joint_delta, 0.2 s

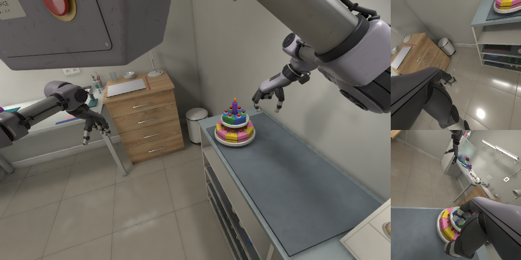R joints -13 52 111 83 -75 -68, 346 -372 221, 1 -1 -100, 17 99 -1, 50, tips 15 14 125, 23 79 125, 5 79 125, -11 40 66, -27 38 59. L joints -46 13 135 6 -72 6, 167 305 173, -33 4 -94, -94 5 34, 96, tips 15 12 123, 26 -105 124, 5 -106 125, -16 -106 122, -40 -102 103. Torso joints 679. Base. Camera -325 -279 604, 78 24 -58, 22 -97 -11

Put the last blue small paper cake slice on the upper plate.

R491513505512509500501t500499500i500500500m500500500r500500500l500500500 L500500500499500500500 B500500500
